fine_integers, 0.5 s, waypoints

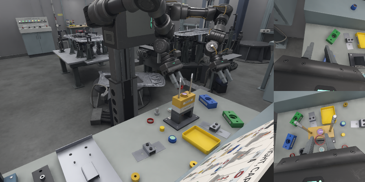R 498 -73 191, 61 4 -79, 7 -100 0, 35. L 583 242 156, 69 -13 -71, -18 -98 0, 37. Base. Camera 953 -681 528, -71 54 -45, 61 79 -2
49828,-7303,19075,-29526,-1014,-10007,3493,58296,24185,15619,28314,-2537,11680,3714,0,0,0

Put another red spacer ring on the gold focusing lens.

53267,-7432,18075,-29466,-1033,-10027,2614,58228,24125,15685,28315,-2539,11676,3714,17,-3,9
